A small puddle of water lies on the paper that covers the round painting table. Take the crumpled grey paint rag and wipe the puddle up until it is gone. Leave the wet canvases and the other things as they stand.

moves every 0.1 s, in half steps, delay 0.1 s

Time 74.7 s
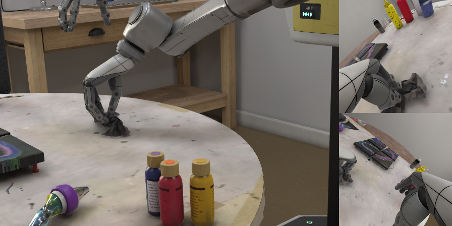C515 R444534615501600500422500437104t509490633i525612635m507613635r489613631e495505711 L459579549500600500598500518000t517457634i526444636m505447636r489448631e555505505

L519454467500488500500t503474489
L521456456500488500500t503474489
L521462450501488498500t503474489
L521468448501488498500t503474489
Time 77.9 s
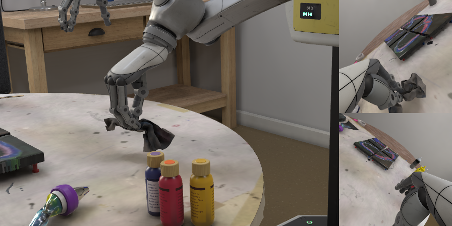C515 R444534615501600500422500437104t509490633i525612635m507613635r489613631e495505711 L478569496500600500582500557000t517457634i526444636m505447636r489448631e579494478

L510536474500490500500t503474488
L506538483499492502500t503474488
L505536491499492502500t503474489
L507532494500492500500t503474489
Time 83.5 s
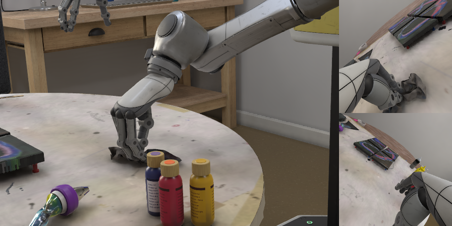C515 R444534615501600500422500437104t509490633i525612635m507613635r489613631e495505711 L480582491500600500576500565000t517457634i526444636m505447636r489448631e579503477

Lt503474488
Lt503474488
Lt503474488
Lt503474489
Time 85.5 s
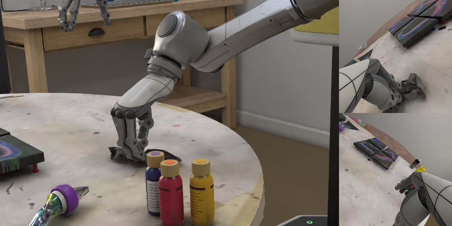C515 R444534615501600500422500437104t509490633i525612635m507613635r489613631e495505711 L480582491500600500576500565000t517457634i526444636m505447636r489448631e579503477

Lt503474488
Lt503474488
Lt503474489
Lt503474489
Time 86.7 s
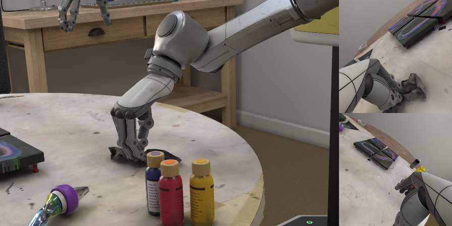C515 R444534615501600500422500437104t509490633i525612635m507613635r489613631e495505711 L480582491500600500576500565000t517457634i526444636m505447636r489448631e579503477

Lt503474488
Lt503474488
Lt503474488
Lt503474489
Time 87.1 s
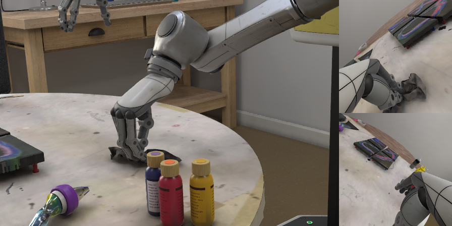C515 R444534615501600500422500437104t509490633i525612635m507613635r489613631e495505711 L480582491500600500576500565000t517457634i526444636m505447636r489448631e579503477

Lt503474489
Lt503474489
Lt503474488
Lt503474488
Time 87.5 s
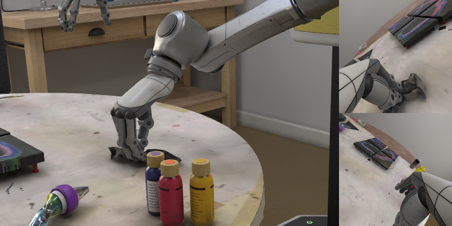C515 R444534615501600500422500437104t509490633i525612635m507613635r489613631e495505711 L480582491500600500576500565000t517457634i526444636m505447636r489448631e579503477

Lt503474488
Lt503474489
Lt503474489
Lt503474489
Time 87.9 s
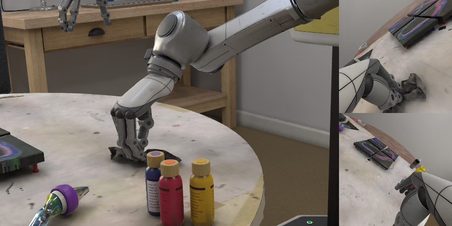C515 R444534615501600500422500437104t509490633i525612635m507613635r489613631e495505711 L480582491500600500576500565000t517457634i526444636m505447636r489448631e579503477

Lt503474489
Lt503474488
Lt503474488
Lt503474488
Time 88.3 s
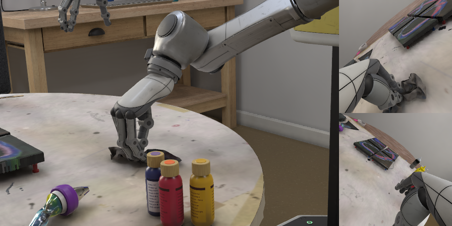C515 R444534615501600500422500437104t509490633i525612635m507613635r489613631e495505711 L480582491500600500576500565000t517457634i526444636m505447636r489448631e579503477

Lt503474489
Lt503474489
Lt503474489
Lt503474488
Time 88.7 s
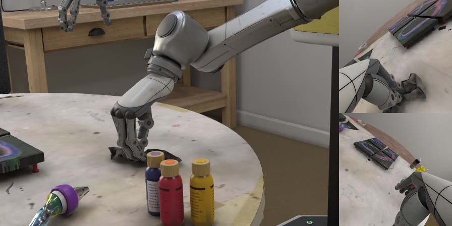C515 R444534615501600500422500437104t509490633i525612635m507613635r489613631e495505711 L480582491500600500576500565000t517457634i526444636m505447636r489448631e579503477

Lt503474488
Lt503474488
Lt503474489
Lt503474489
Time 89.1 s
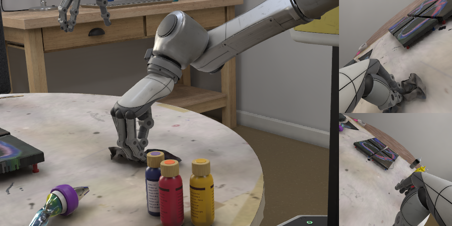C515 R444534615501600500422500437104t509490633i525612635m507613635r489613631e495505711 L480582491500600500576500565000t517457634i526444636m505447636r489448631e579503477

Lt503474489
Lt503474488
Lt503474488
Lt503474488
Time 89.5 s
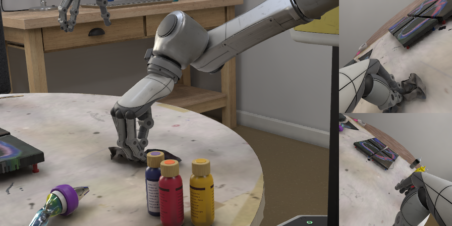C515 R444534615501600500422500437104t509490633i525612635m507613635r489613631e495505711 L480582491500600500576500565000t517457634i526444636m505447636r489448631e579503477

Lt503474489
Lt503474489
Lt503474489
Lt503474489
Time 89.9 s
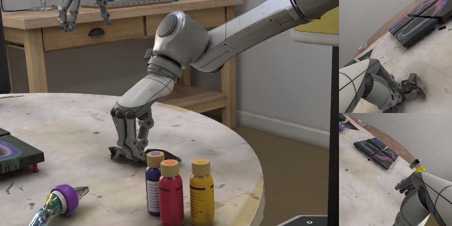C515 R444534615501600500422500437104t509490633i525612635m507613635r489613631e495505711 L480582491500600500576500565000t517457634i526444636m505447636r489448631e579503477

Lt503474488
Lt503474488
Lt503474488
Lt503474489
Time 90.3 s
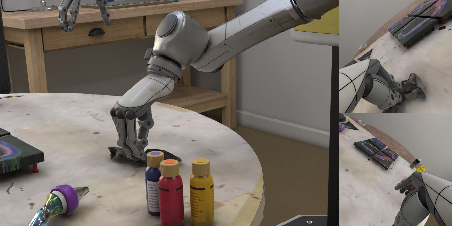C515 R444534615501600500422500437104t509490633i525612635m507613635r489613631e495505711 L480582491500600500576500565000t517457634i526444636m505447636r489448631e579503477

Lt503474489
Lt503474489
Lt503474488
Lt503474488
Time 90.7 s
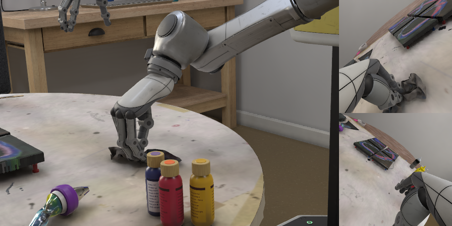C515 R444534615501600500422500437104t509490633i525612635m507613635r489613631e495505711 L480582491500600500576500565000t517457634i526444636m505447636r489448631e579503477

Lt503474488
Lt503474489
Lt503474489
Lt503474489
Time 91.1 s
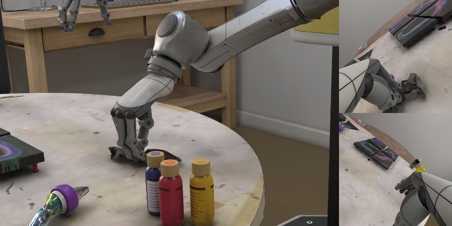C515 R444534615501600500422500437104t509490633i525612635m507613635r489613631e495505711 L480582491500600500576500565000t517457634i526444636m505447636r489448631e579503477

Lt503474488
Lt503474488
Lt503474488
Lt503474489
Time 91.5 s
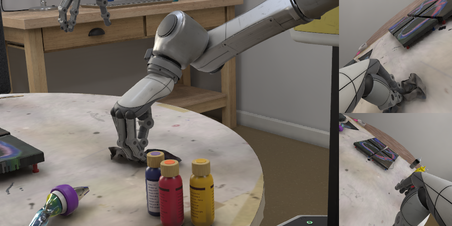C515 R444534615501600500422500437104t509490633i525612635m507613635r489613631e495505711 L480582491500600500576500565000t517457634i526444636m505447636r489448631e579503477

Lt503474489
Lt503474489
Lt503474489
Lt503474488
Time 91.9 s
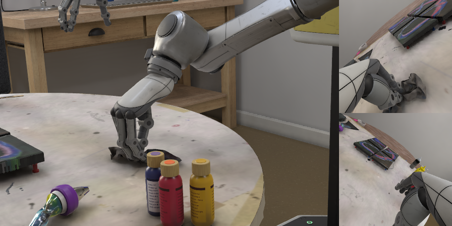C515 R444534615501600500422500437104t509490633i525612635m507613635r489613631e495505711 L480582491500600500576500565000t517457634i526444636m505447636r489448631e579503477

Lt503474488
Lt503474488
Lt503474489
Lt503474489
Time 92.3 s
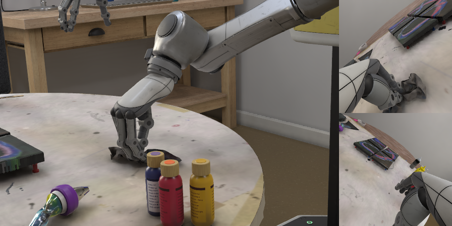C515 R444534615501600500422500437104t509490633i525612635m507613635r489613631e495505711 L480582491500600500576500565000t517457634i526444636m505447636r489448631e579503477

Lt503474489
Lt503474488
Lt503474488
Lt503474488
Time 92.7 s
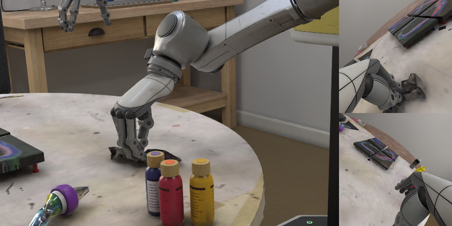C515 R444534615501600500422500437104t509490633i525612635m507613635r489613631e495505711 L480582491500600500576500565000t517457634i526444636m505447636r489448631e579503477

Lt503474489
Lt503474489
Lt503474489
Lt503474488
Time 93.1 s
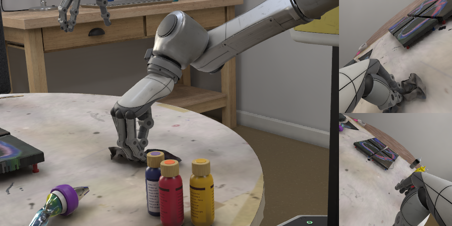C515 R444534615501600500422500437104t509490633i525612635m507613635r489613631e495505711 L480582491500600500576500565000t517457634i526444636m505447636r489448631e579503477

Lt503474488
Lt503474488
Lt503474489
Lt503474489
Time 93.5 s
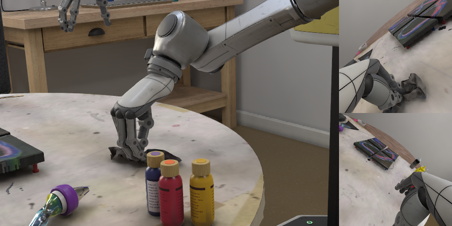C515 R444534615501600500422500437104t509490633i525612635m507613635r489613631e495505711 L480582491500600500576500565000t517457634i526444636m505447636r489448631e579503477

Lt503474489
Lt503474489
Lt503474488
Lt503474488
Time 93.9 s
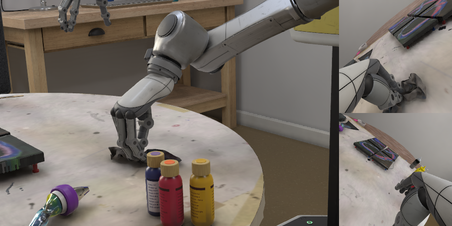C515 R444534615501600500422500437104t509490633i525612635m507613635r489613631e495505711 L480582491500600500576500565000t517457634i526444636m505447636r489448631e579503477

Lt503474488
Lt503474489
Lt503474489
Lt503474489
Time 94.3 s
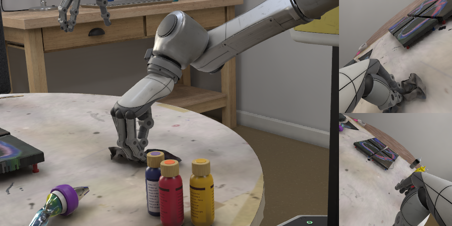C515 R444534615501600500422500437104t509490633i525612635m507613635r489613631e495505711 L480582491500600500576500565000t517457634i526444636m505447636r489448631e579503477

Lt503474488
Lt503474488
Lt503474488
Lt503474489
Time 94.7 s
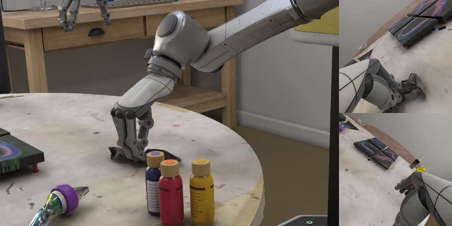C515 R444534615501600500422500437104t509490633i525612635m507613635r489613631e495505711 L480582491500600500576500565000t517457634i526444636m505447636r489448631e579503477

Lt503474489
Lt503474489
Lt503474488
Lt503474488
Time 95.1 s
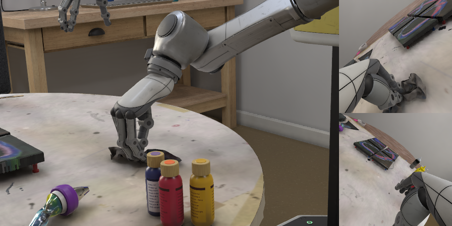C515 R444534615501600500422500437104t509490633i525612635m507613635r489613631e495505711 L480582491500600500576500565000t517457634i526444636m505447636r489448631e579503477

Lt503474488
Lt503474489
Lt503474489
Lt503474489
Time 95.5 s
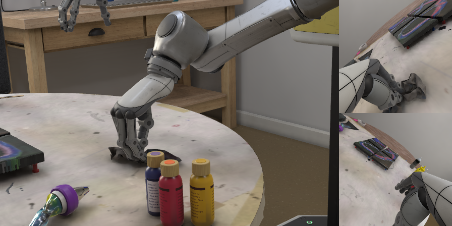C515 R444534615501600500422500437104t509490633i525612635m507613635r489613631e495505711 L480582491500600500576500565000t517457634i526444636m505447636r489448631e579503477

Lt503474489
Lt503474488
Lt503474488
Lt503474488
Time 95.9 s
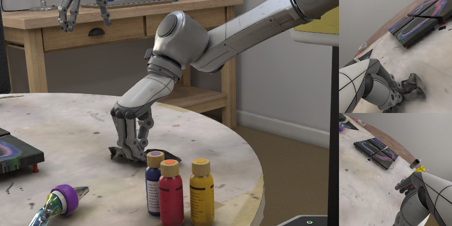C515 R444534615501600500422500437104t509490633i525612635m507613635r489613631e495505711 L480582491500600500576500565000t517457634i526444636m505447636r489448631e579503477

Lt503474489
Lt503474489
Lt503474489
Lt503474488
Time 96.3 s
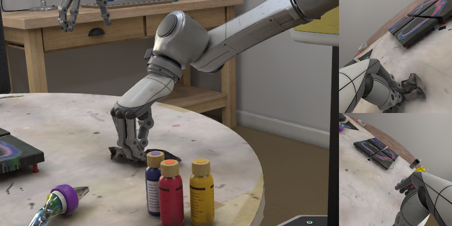C515 R444534615501600500422500437104t509490633i525612635m507613635r489613631e495505711 L480582491500600500576500565000t517457634i526444636m505447636r489448631e579503477

Lt503474488
Lt503474488
Lt503474489
Lt503474489
